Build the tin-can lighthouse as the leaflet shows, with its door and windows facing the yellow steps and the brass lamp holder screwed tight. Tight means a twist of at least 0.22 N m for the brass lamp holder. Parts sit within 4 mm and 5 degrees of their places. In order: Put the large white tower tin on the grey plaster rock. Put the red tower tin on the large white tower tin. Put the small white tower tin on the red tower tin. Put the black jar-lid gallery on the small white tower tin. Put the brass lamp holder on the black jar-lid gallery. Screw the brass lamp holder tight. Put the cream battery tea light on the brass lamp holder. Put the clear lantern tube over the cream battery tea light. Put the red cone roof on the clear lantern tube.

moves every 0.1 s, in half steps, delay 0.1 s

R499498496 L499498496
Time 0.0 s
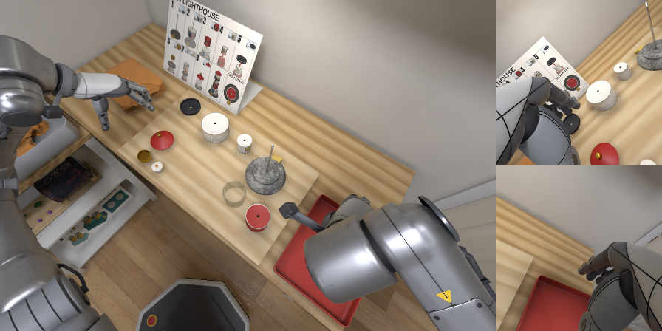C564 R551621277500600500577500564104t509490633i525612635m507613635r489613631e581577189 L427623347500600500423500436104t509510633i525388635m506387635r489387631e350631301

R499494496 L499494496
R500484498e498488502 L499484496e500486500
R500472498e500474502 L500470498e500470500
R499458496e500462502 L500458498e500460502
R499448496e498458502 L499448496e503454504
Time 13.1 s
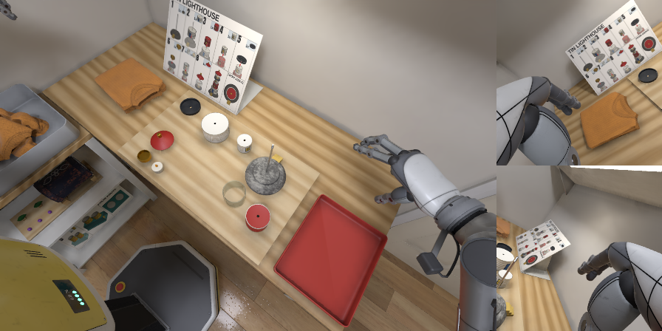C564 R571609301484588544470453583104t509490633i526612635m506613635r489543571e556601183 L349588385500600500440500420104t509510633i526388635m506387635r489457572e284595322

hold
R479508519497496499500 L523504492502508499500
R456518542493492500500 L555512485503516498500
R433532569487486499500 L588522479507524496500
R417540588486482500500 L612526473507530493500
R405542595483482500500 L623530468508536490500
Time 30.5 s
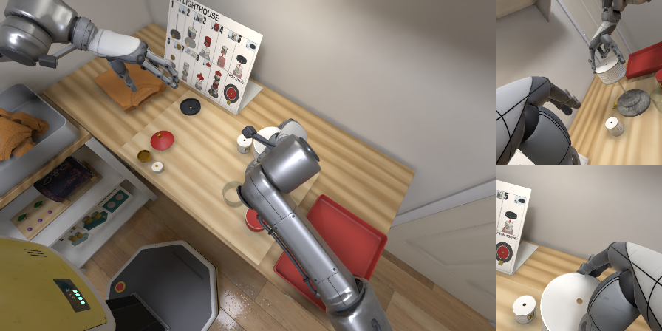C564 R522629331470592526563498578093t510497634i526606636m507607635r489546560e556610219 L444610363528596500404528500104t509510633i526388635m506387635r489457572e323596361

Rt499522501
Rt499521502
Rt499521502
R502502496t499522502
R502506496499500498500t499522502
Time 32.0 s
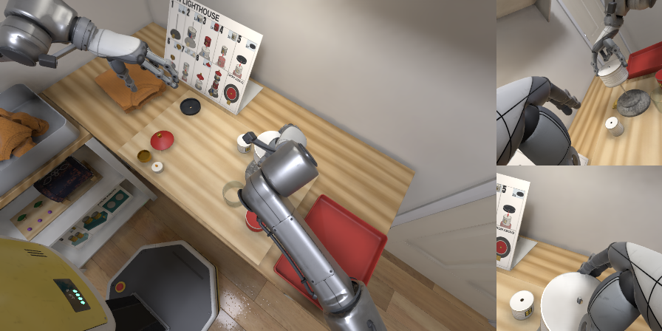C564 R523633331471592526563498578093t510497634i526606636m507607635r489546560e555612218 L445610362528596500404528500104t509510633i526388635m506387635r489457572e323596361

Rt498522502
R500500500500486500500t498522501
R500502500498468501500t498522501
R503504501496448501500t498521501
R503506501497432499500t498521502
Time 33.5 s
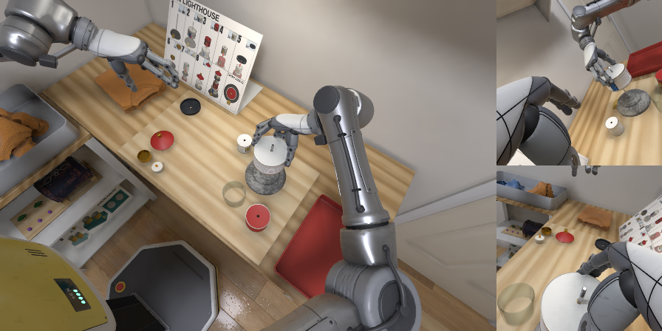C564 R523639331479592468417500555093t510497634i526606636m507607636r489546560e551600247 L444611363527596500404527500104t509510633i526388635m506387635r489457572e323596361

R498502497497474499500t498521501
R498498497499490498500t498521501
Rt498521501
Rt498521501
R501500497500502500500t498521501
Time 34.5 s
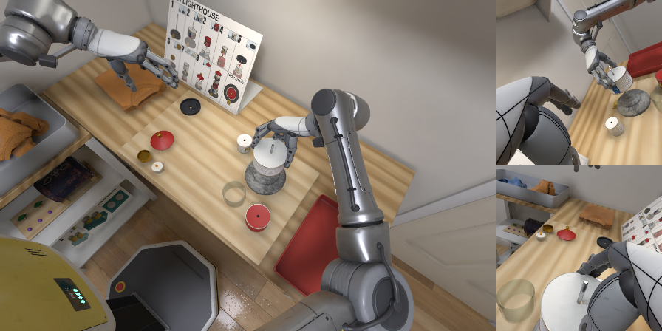C564 R524645331470592477440500580093t510497634i526606636m507607636r489546560e553604239 L445611363528596500404528500104t509510633i526388635m506387635r489457572e323596361

R502534492503580501500t498521501
R501536494502580499500t498521501
R501536494502580499500t498521502
R500536493503578501500t498521502
R498536494503578501500t498522502e484566451
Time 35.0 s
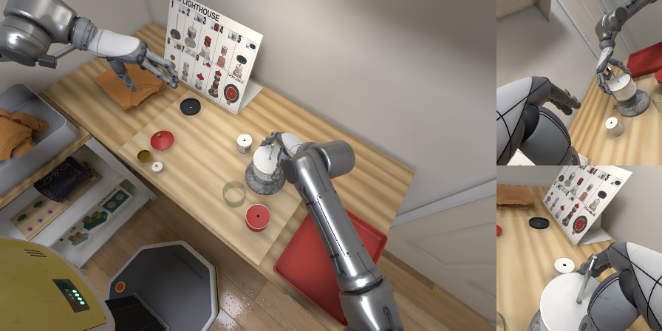C564 R524653331463593500501501600093t510497634i526606636m508607636r489546560e556609218 L444610362528596500404528500104t509510633i526388635m506387635r489457572e323596361

R497536495503578501500t498521501
R497534495503574501500t498522501
R498526497504560499500t498522501
R498518497502544499500t498521501
R498510497502524499500t498522501
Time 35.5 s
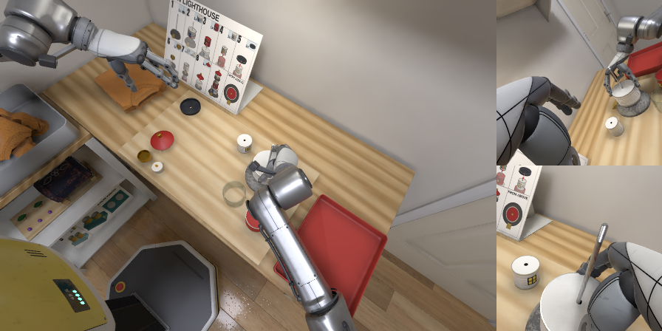C564 R523661331469592522557499582093t510497634i526606636m507607636r489546560e548629213 L444610362528596500404528500104t509510633i526388635m506387635r489457572e323596361

Rt498522501
Rt498522501
Rt498522501
Rt498521501
R499502498t498521501
R499506498500502500500t498518502i499492501m500491500
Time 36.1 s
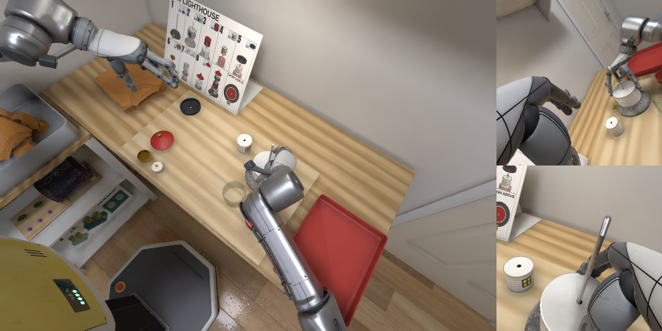C564 R523662331470592524560498580093t510497634i526606636m507607636r489546560e547631213 L445610362528596500404528500104t509510633i526388635m506387635r489457572e323596361

Rt499508501i499497501m500496500
Rt500500501i500501500m500501500
Rt500499500
Rm500501500
Ri500501500m500501500
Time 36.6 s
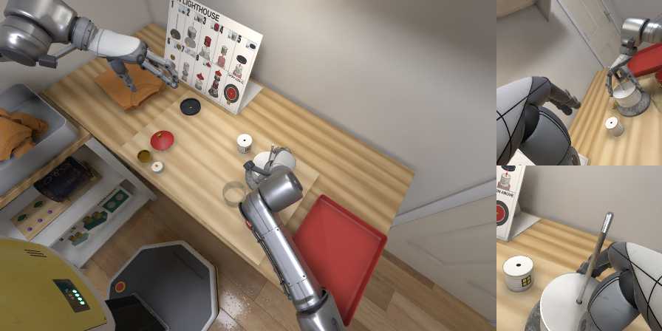C564 R523663331470592524560499580097t509494634i526608636m507608636r489546560e546632213 L444610362528596500404528500104t509510633i526388635m506387635r489457572e323596361

Rt500499500i500502500m500502500
R499498498t500497500i500503500m500503501
Rm500502500
R502488496r500499501 L506502501499500498500
R510468490t500499500r500499504 L521510510499502496500
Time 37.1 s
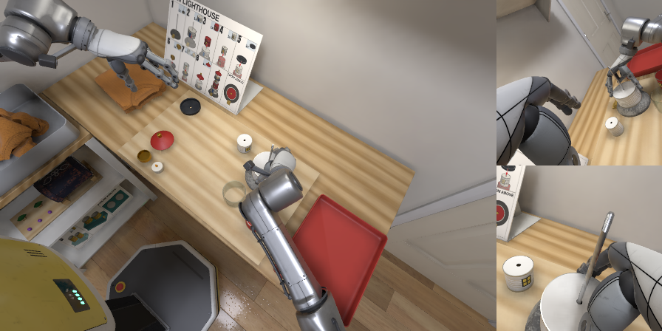C564 R523662331470592524560499580103t509492633i526609636m507611636r489546560e547631213 L445611363528596500404528500104t509510633i526388635m506387635r489457572e323597361

R524452479m500501500r500498505 L542520522500504490500
R546448461t500499500i499503499r500499506 L563532537502504484500
R551456444497494499500t501503500i499501499m500498499r500498508 L579540545499506481500
R524470428496484498500t501504500i500498499m500496499r500499506 L585542547501506480500
R489480416497474495500i500498500e518444427 L574538542501504480500
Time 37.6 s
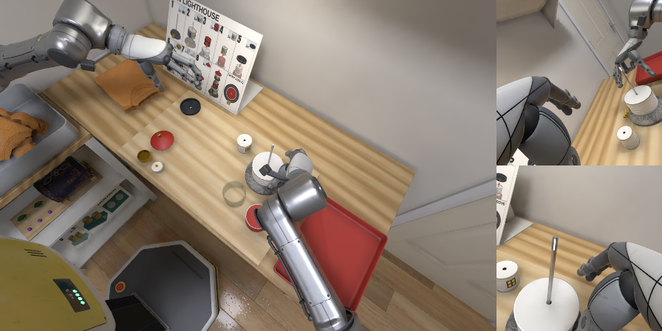C564 R532651319470593521556499583099t509492633i525606637m507609635r489543571e553620201 L463620373540592497409540505104t509510633i526388635m506387635r489457572e337611364

R457486401494464492500i500501499m500497500e514438418 L552526530500502486500
R443492394493456490500i500504498 L530516519502502492500
R442508399493452490500 L512506507
R452524419494456492500i501509497 L503500501501500497500
R470532452497466495500t499500500i501505498m500498500r500500499
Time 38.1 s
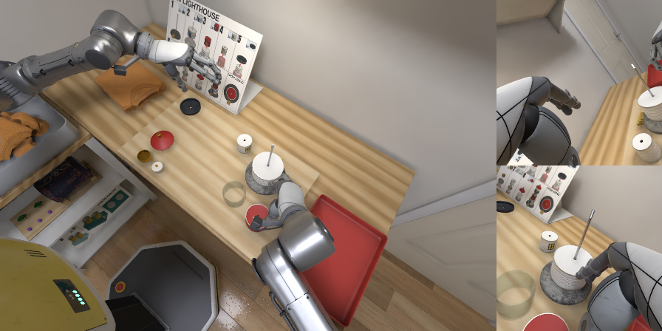C564 R519653292474597506519499598094t510495634i525605637m507606635r489543571e554605180 L471623378547588496412547506104t509510633i526388635m506387635r489457572e344616364

R485530478498478497500t500499500i501508498m499500500r501500500
R496518493t500501500i500503498m500501500r501500500
Ri500502498m500501500r500500501
Rr499500500 L498498497
hold
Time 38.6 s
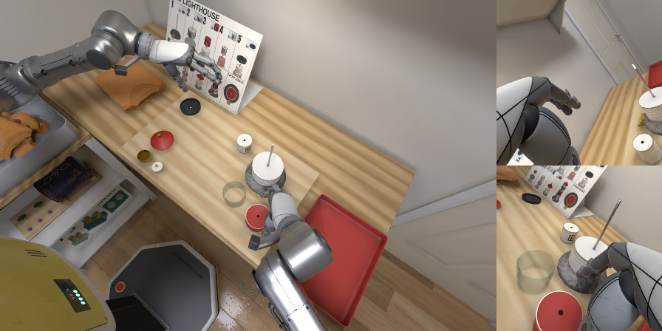C564 R518656291475597503513500599093t510496634i525604637m507607635r489543572e554605179 L471624378547588496412547506104t509510633i526388635m506387635r489457572e344617364

Rt500499500
Ri501505498
Rt500506501i500506498m500497500r500500499 L497500499
Rt500512501i500503499m500494500r500500497
Rt500515502i500501500m500493501
Rt499495499i501502498m500503500r500500501
hold
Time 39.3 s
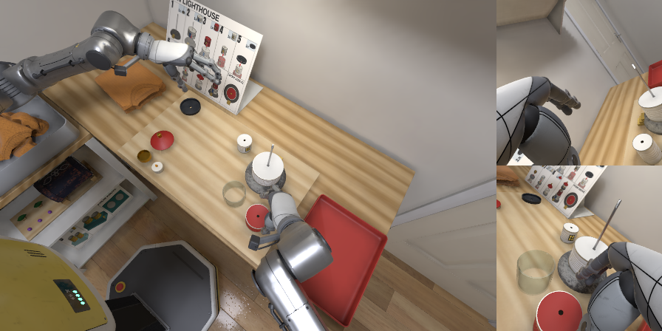C564 R518656291475597503513500599078t511507635i525603638m507600636r489543569e554605179 L471624378547588496412547506104t509510633i526388635m506387635r489457572e344617364

R497500499i500503498
R492516498
R486536500
R483548500t500499500
R483548500t500501500i500499500m500499500
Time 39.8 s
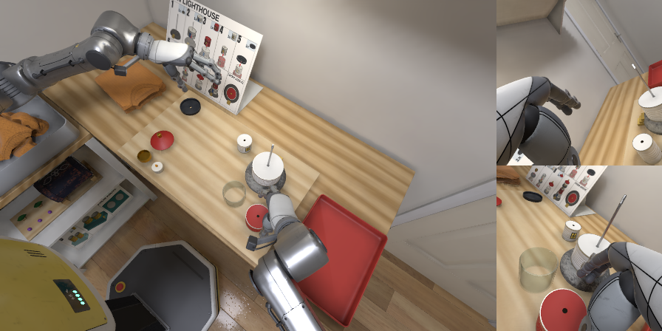C564 R517661291475597503513500599094t510496634i525606635m507606635r489543571e552611179 L471624378547588496412547506104t509510633i526388635m506387635r489457572e344617364

R488540501t501505500i500495500m500495500
R494528499500500500500t501508500i500492500m500492500
R496516498t502510500i500490500m500490500
Rt502510500i500490500m500489500
Rt502511500i500490500m500489500
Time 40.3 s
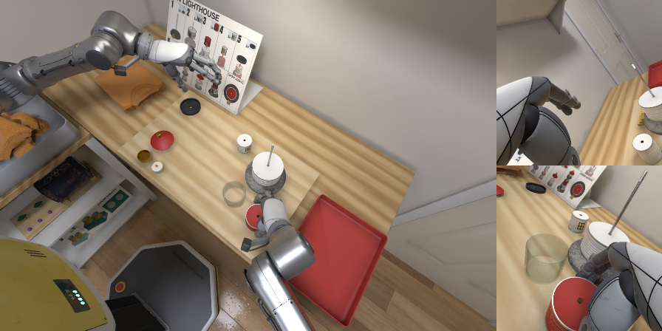C564 R515670292475597503512500599075t511505634i525596635m507597635r489543571e550616180 L471624378547588496412547506104t509510633i526388635m506387635r489457572e344617364

Rt500501500i500499500m500499500
Rt500510500i500498500m500497500r500500499
Rt501521499i500493500m500492499r500500497
Rt502527497i499488499m500488498
Rt501525497m499487498r500500497
Rt501527496i499485499m499484497r500500497
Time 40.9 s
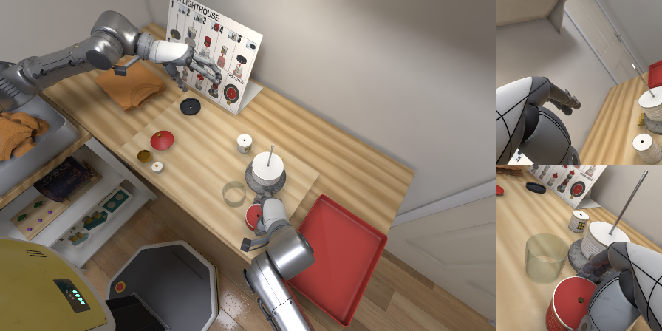C564 R515670292475597503513500599066t512511634i526592635m507594635r489543568e550616180 L471624378547588496412547506104t509510633i526388635m506387635r489457572e344617364

Rt501527496i499486499r500500497
R499496498t501527496r500501497
R499478498500498500500t501527496m500485498r500501497
R499452498500496500500t501527496r500501497
R500418500500492500500t501527496r500501497
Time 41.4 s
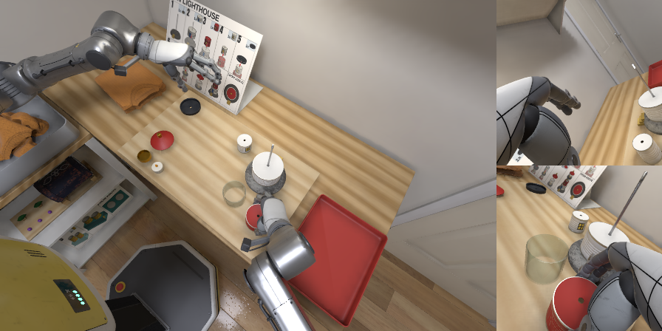C564 R515667292475597503512500599066t512510634i526592635m507593635r489545563e552613180 L471624378547588496412547506104t509510633i526388635m506387635r489457572e344617364

R498388501500486500500t501527496
R499370506500482500500t501527496r500501498
R501366512498480501500t501527496r500501499
R502368525498478501500t501527496
R505370540499478503500t501527496r500501500
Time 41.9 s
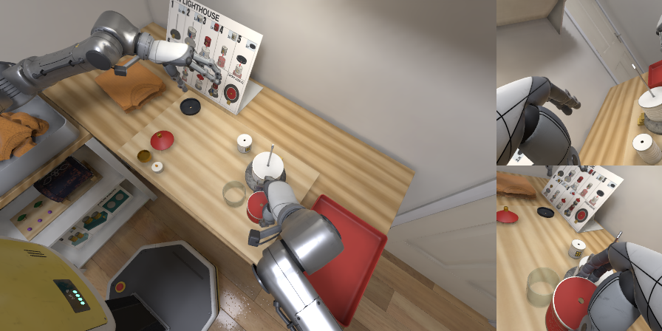C564 R515636293475597499497500600066t512510634i526592635m507593635r489546560e558588186 L471624378547588496412547506104t509510633i526388635m506387635r489457572e344617364

R513384561499478503500t501527496
R516400584500480500500t501527496
R520428605500480500500t501527496
R522460618500480500500t501527496
R520498607500482500500t501527496
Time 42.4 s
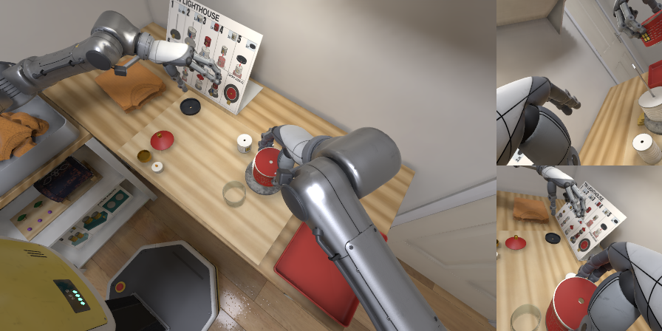C564 R520611315475597494478501597066t512510634i526592635m507593635r489547560e561583214 L471624378547588497412547506104t509510633i526388635m506387635r489457572e344617364

R516528584502484499500t501527496
R511554548503486498500t501527496
R504574517503488498500t501527496
R502574499502490499500t501527496 L499496496
R501560497502492499500t501527496e497526502
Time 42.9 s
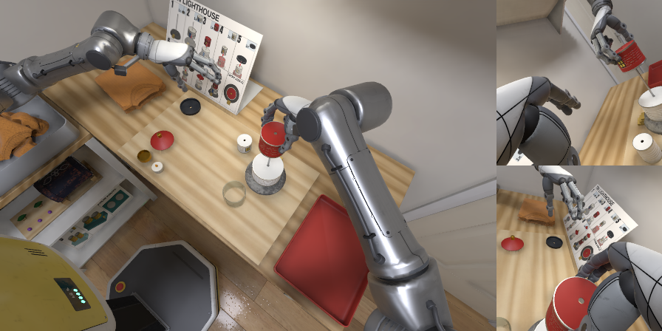C564 R523623331476597490463501593066t512510634i526592635m507593635r489547560e558592227 L471624378547588496412547506104t509510633i526388635m506387635r489457572e343617364

R501536497t501527496e498512504
Rt501527496e498508504
Rt501527496
Rt501527496
R499498498t501527496
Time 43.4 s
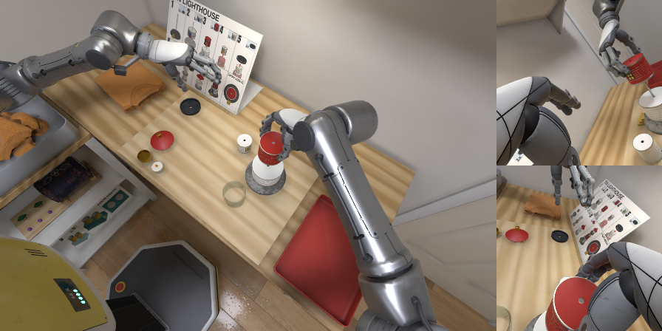C564 R523630331477597490461500592066t512510634i526592635m507593635r489547560e558594227 L471624378547588496412547506104t509510633i526388635m506387635r489457572e343616364

R499502498t501527496
R499504498t501527496
R499506498502500499500t501527496
R499508498t501527496
R499508498t501527496
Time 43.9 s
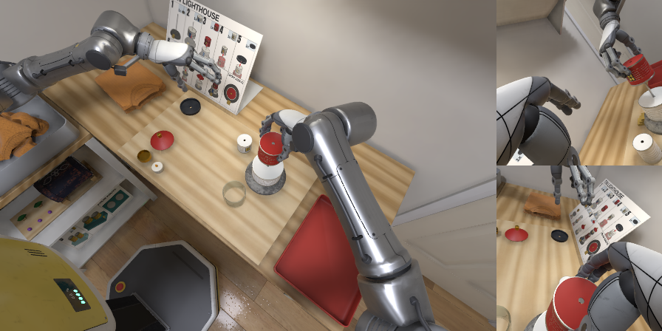C564 R523631331477597490461500592066t512510634i526592635m507593635r489547560e558595227 L471624378547588496412547506104t509510633i526388635m506387635r489457572e344616364

R498508497t501527496
R499508496t501527496
R501508497t501527496
R499504498t501527496i498486499
Rt501527496
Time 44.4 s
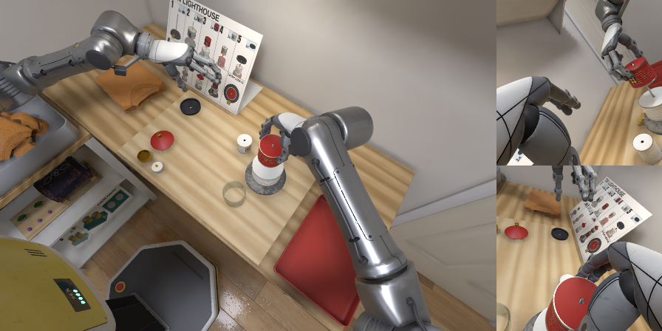C564 R523634331477597490461500592066t512510634i526592635m507593635r489547560e558596226 L471624378547588496412547506104t509510633i526388635m506387635r489457572e344616364

Rt501527496
Rt501527496
Rt501527496
R499502498500512500500t501527496
R501510497500530500500t500527496
R499520496500552500500t500527496
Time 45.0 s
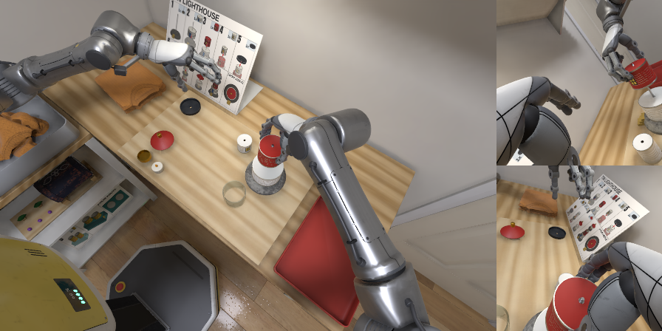C564 R523635331476597492471500596066t512510634i525592635m507593635r489547560e558597224 L471624378547588496412547506104t509510633i526388635m506387635r489457572e344616364

R499526496500570500500t500527496
R497530495502578499500t500527496
R497532495502582499500t500527496
R498532497502582499500t500527496
R497530499502576499500t500527496
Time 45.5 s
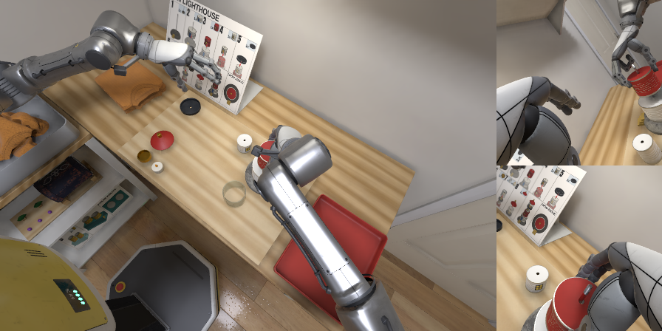C564 R523643331477597510540500592066t512510634i525591635m507593635r489547560e556608219 L471624378547588496412547506104t509510633i526388635m506387635r489457572e344616364

R497524499500562500500t500527496
R496518498499544498500t500527496
R498508497499524498500t500527496
R499502498499510498500t500527496
Rt500527496
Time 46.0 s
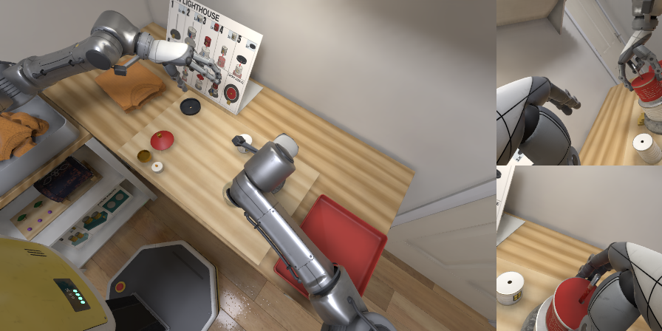C564 R523647331482597517570500572066t512510634i525591635m507593635r489547560e552617225 L471624378547588496412547506104t509510633i526388635m506387635r489457572e344616364

Rt500527496m501485497
Rt500527496
R499502496t500527496
R499508496t500523497i499489499m500488498
Rt500510500i499495500m500495500
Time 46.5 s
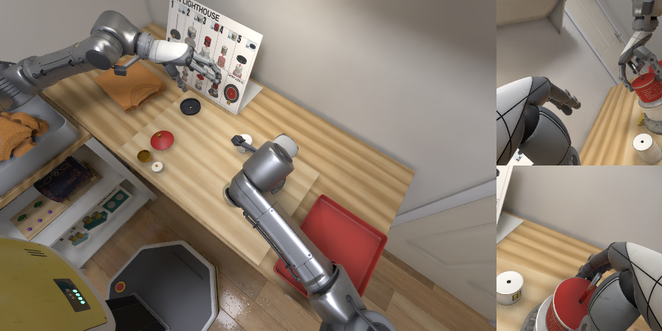C564 R523648331482597517570500572066t512510634i526591635m508593635r489547560e552617225 L471624378547588496412547506104t509510633i526388635m506387635r489457572e344617364

Rt500500501i500501500m499500500
Rt500499500m500501500
R499498498i500501500m500501500
Ri500501500m500501500
Rt500499500i500503500m500502500
Rt499494500i499507500m500506500r500499502
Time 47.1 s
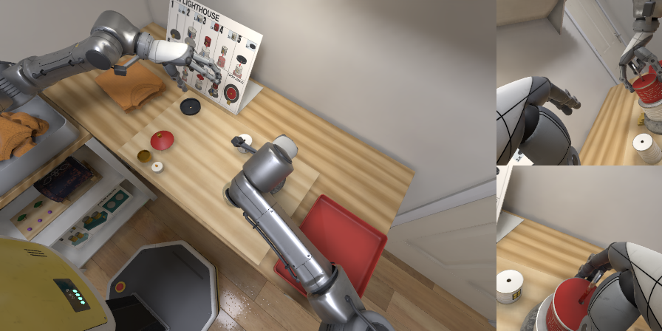C564 R523648331482597517570500572070t512508634i526593635m507595635r489547560e552617225 L471624378547588496412547506104t509510633i526388635m506387635r489457572e344616364

Rt499491500i500508500m500509500r500498506
Rt499494500m500506500r500497507
Rm500502500r500498507
R502488496m500499500r500499505 L508502494499504503500t501495501i500503501m500503500
R508462490 L525514488498514508500t501492501i500507501m500506500
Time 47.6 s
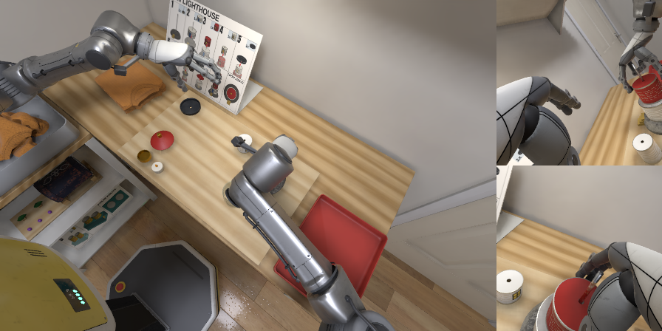C564 R523647331482597517570500572086t510500634i526602635m507603635r489543569e552617224 L472624378546589496412547507104t509509633i526388635m506388635r489457572e345616364

R521442478500498500500t500497500i500504500m500503500 L552532477497526517500t502490500i500510500m500509500
R545442463t499496500i500505500m500504500r500500501 L582550464498542526500t502490500i500510500m500510500
R563456465497492507500 L604562454501554533500t500499500i500503500m500501500
R568480497491482518500 L612568448503560537500t500490501i500504501m500507500r500500498
R564502534484472530500 L604570451506562537500t500497500i500501500m500502500r500499500
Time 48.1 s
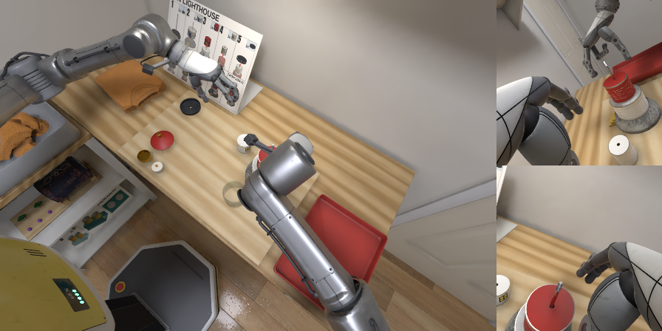C564 R533636325478597514566504575094t510496634i526606635m507606635r489543571e557606216 L490637369523596482412528538084t511499634i526399636m506397635r489457572e380612369

R556526558477460537500 L581572462510556532500i500502499m500505500
R550542570475452541500 L559572472511550527500m500502500r500500501
R531550564477456537500 L534556482511536519500t500499500i500499500
R513554552479462529500 L513536491508522512500t501487500i499505501m500507500r500500498
R505558543480464523500 L499526496507514507500t500501500i500502500m500501500r501500500
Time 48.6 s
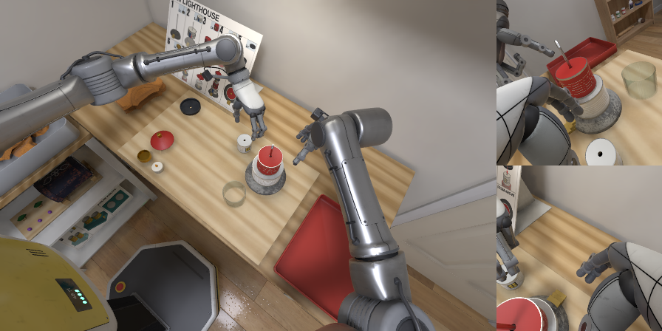C564 R546648340446581476523541588095t510496634i526607635m507606635r489543571e552602241 L507656361489598486435503576072t512491634i526402636m506404635r489456571e415606360

R500554536482468520500 L498518497505510504500r500500501
R497548531484474516500 L499508498r500500501
R495534518490482510500
hold
R495502496
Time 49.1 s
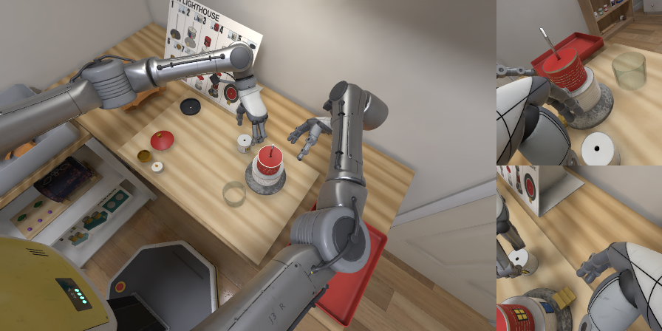C564 R546658346442568456498553585095t510496634i526607635m507606635r489543571e537600268 L507659361487598489438501579075t511495634i526403635m506404635r489456572e419606359

hold
hold
L497500499
hold
R492496496 L494500499
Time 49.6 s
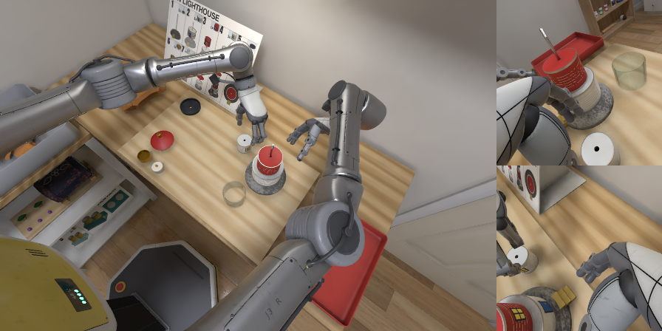C564 R546658346443569456499553585095t510496634i526607635m507606635r489543571e537600268 L507659361487598489438500579075t511495634i526403635m506404635r489456571e419606359

R492496496500498500500
hold
hold
R495496496
L496500498
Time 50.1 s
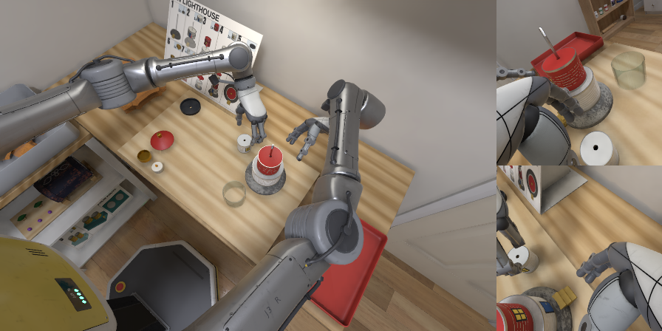C564 R546658346443569455498553585095t510496634i526607635m507606635r489543571e537600268 L506659361487599489438500579075t511495634i526403635m506404635r489456571e418607359

L494518494501500502500
L492538491
L492550491
L492548491t500499500i500502500m500502500
L493536493t501495500i500505500m500505500
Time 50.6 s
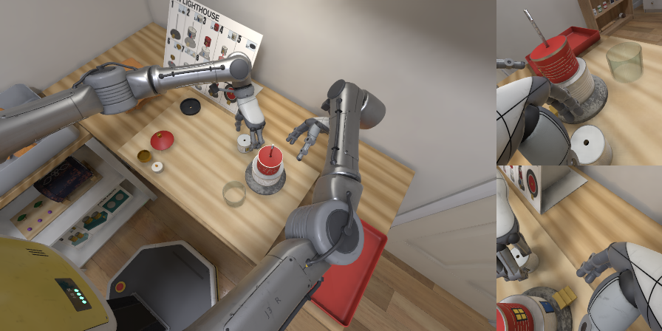C564 R546658346443569455498553585095t510496634i526607635m507606635r489543571e537600268 L505669360486598489438500579075t511495634i526404635m506404635r489456571e418612357

L493522497t501492500i500509500m500508500
L497510499t502490500i500510500m500510500
Lt502490500i500511500m500511500
Lt502490500i500511500m500511500
L496496498t502490500i500505500m500505500
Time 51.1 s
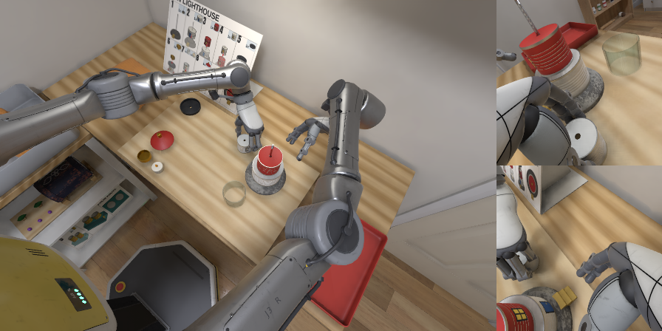C564 R546658346443569455498553585095t510496634i526607635m507606635r489543571e537600268 L505673360486598489438500579049t513483634i526419635m506417636r489456571e418613356

Lt500501500i499500500m500501500
Lt500493499i499503499m500504498r500500499
Lt501485497i499508498m500509497r500500497
Lt502478496i499510498m500511497r500500497
Lt501478496r500500497
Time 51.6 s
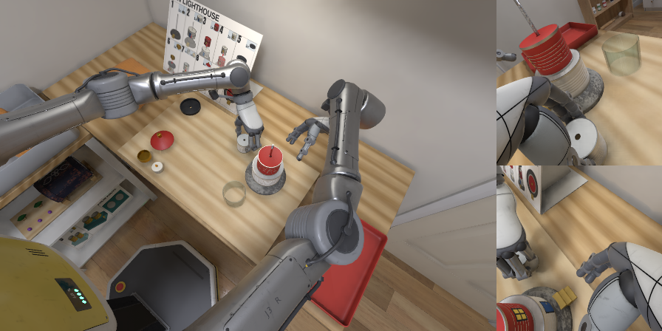C564 R546658346443569455498553585095t510496634i526607635m507606635r489543571e537600268 L505673360486598489438500579047t513482634i525420635m506419635r489456569e418613356

Lt502477495i499511498m500512497r500500497
L498496497t501478496r500500497
Lt501478496r500500497
L498496497t501478496r500499497
Lt501478495r500499497
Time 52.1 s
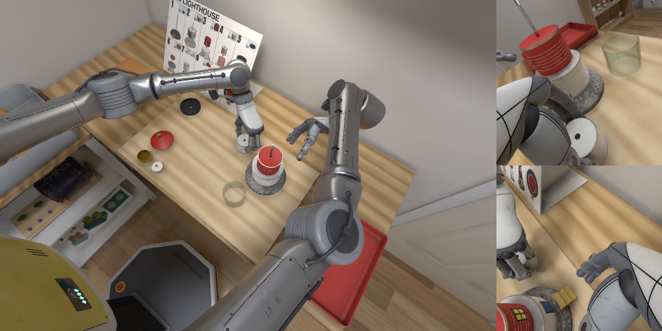C564 R546658346443569455498553585095t510496634i526607635m507606635r489543571e537600268 L505672359486598489438500579046t513482634i526420635m506419635r489456564e418613356

Lt501478495r500499497
Lt501478495
L497484499500498500500t501478496r500499498
L497460499500490500500t501478496
L497432499502474499500t501478496r500499499e466480528
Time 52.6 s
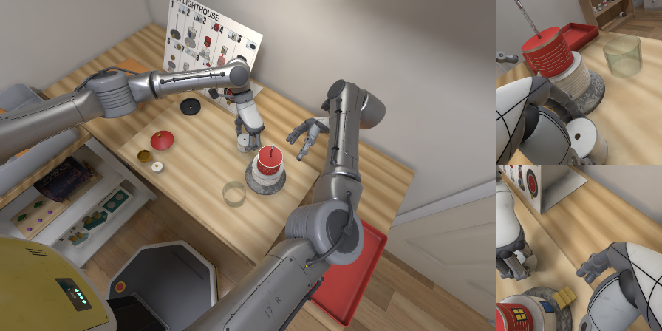C564 R546658346443569455498553585095t510496634i526607635m507606635r489543571e537600268 L505667359486598489434499575046t513482634i526420635m506419635r489454561e416612358

L494406499500454500500t501478496e442474539
L494386499499438498500t501478496
L496376498499428498500t501478496
L500376493499426498500t501478496
L506378484499424498500t501478496
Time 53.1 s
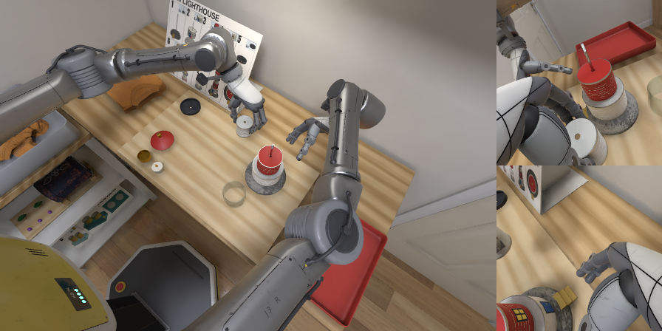C564 R546658346443569455498553585095t510496634i526607635m507606635r489543571e537600268 L505639359494599484405499530046t513482634i526421635m506419635r489454560e398604368

L516384467500422500500t501478496
L530394451500422500500t501478496
L542414433500422500500t501478496
L553438414500424500500t501478496
L560468406502426499500t501478496
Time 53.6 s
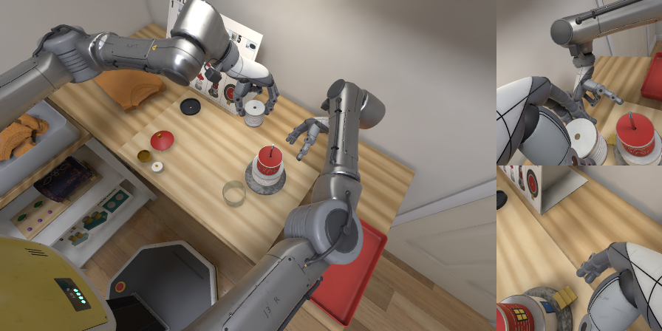C564 R546658346443569455498553585095t510496634i526607635m507606635r489543571e537600268 L514615345506598484408499460046t513482634i526421635m506419635r489454560e407593368

L558500410502428499500t501478496
L542534430502434499500t501478496
L520566462503440501500t501478496
L503574486501450502500t501478496
L497560495500464500500t501478496
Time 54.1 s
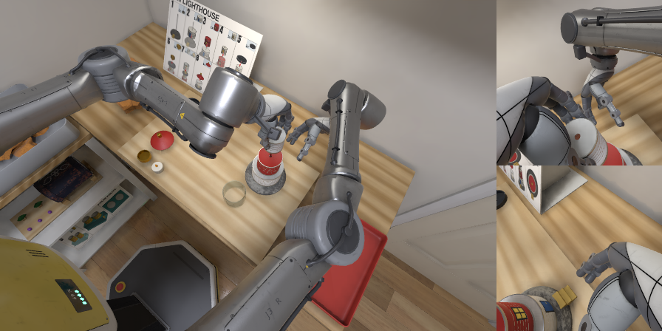C564 R546658346443569455498553585095t510496634i526607635m507606635r489543571e537600268 L524624331515598490446500416046t513482634i526421635m506419635r489454560e427599355

L496538498501478502500t501478496
L496516498t501478496
Lt501478496
Lt501478496
Lt501478496
Lt501478496
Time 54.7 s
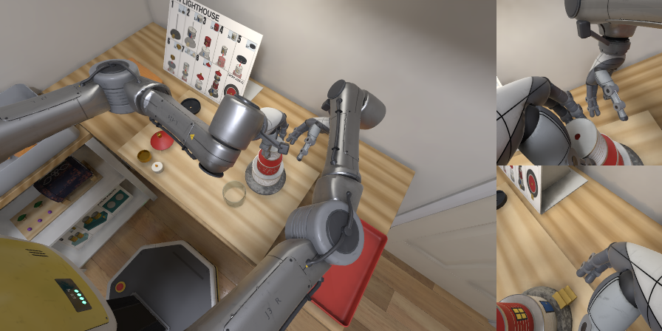C564 R546658346443569455498553585095t510496634i526607635m507606635r489543571e537600268 L524630331515599492454500411046t513482634i526421635m506419635r489454560e428603353

Lt501478496
L498498501t501478496
Lt501478496
Lt501478496
Lt501478496
Lt501478496
L496500501t501478496
L496502498t501478496
L495504496500498500500t501478496
